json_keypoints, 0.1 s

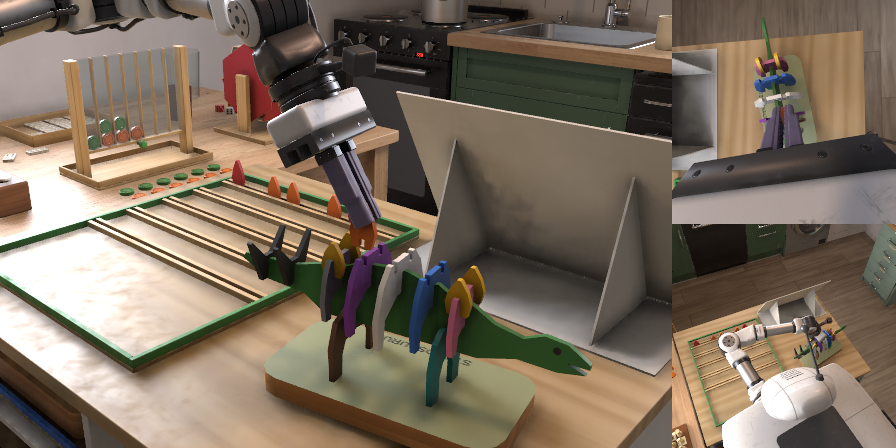R 533 -429 214, 5 -51 -86, -100 -10 0, 5. Base. Camera -56 -838 487, 74 56 -37, 60 -80 0
{"arm": {"points": [527.3, -368.4, 317.2, 545.2, -428.2, 214.0, 520.6, -430.6, 214.0]}, "base": [0.0, 0.0, 0.000]}

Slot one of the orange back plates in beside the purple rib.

{"arm": {"points": [527.1, -367.7, 314.6, 542.6, -427.9, 211.4, 522.7, -429.8, 211.5]}, "base": [-0.1, -0.1, 0.000]}
